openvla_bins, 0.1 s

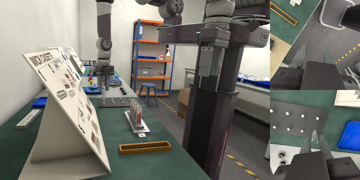R -164 -8 842, -6 97 24, -83 9 -55, 28. L 227 -56 497, -6 97 24, 76 -11 64, 50. Base. Camera 284, 6 -97 -24

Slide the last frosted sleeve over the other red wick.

128 129 128 128 128 128 75 128 128 128 128 128 128 136 128 128 128
